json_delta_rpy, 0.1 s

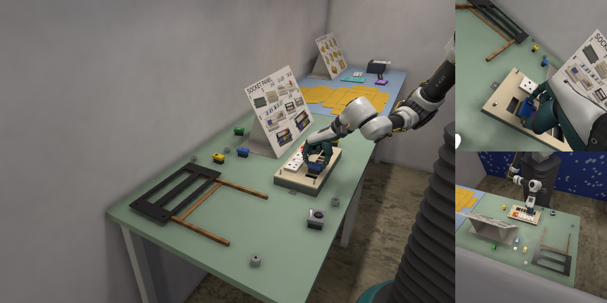R 308 -399 75, 0 0 -100, 52 -85 0, 24, tips 16 20 124, 17 73 125, 6 45 63, -11 43 56, -22 41 51. Base. Camera 912 252 599, -35 -80 -48, -91 42 -4

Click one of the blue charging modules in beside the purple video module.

{"arm": {"position": {"x": 0.0, "y": -0.1, "z": -1.6}, "grip": 0.10}}
